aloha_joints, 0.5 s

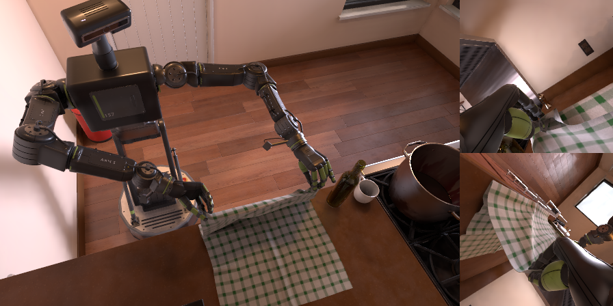R joints 110 0 -119 83 22 -14 -9, 584 200 1126, 92 37 -13, -38 79 -47, 0, tips 14 38 125, 21 49 125, 4 48 126, -13 47 122, -27 48 109. L joints 42 82 -39 88 40 -24 46, 585 573 1125, 61 15 -78, -75 -18 -63, 0, tips 15 -36 125, 22 -51 126, 3 -52 126, -12 -47 122, -27 -90 109. Torso joints 471. Camera 929 140 1946, -55 20 -81, 30 95 3
[0.739, 1.440, -0.687, 1.541, 0.702, -0.411, 0.800, 0.00, 0.015, -0.036, 0.125, 0.022, -0.051, 0.126, 0.003, -0.052, 0.126, -0.012, -0.047, 0.122, -0.027, -0.090, 0.109, 1.921, 0.000, -2.080, 1.449, 0.379, -0.245, -0.150, 0.00, 0.014, 0.038, 0.125, 0.021, 0.049, 0.125, 0.004, 0.048, 0.126, -0.013, 0.047, 0.122, -0.027, 0.048, 0.109, 0.471]

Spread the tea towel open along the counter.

[0.719, 1.217, -0.691, 1.337, 0.578, -0.382, 0.754, 0.00, 0.016, -0.052, 0.120, 0.020, -0.042, 0.122, 0.004, -0.047, 0.124, -0.012, -0.048, 0.122, -0.028, -0.090, 0.109, 1.739, -0.090, -2.123, 1.190, 0.669, -0.165, -0.475, 0.00, 0.016, 0.051, 0.121, 0.021, 0.045, 0.124, 0.005, 0.044, 0.124, -0.013, 0.047, 0.122, -0.027, 0.048, 0.109, 0.469]
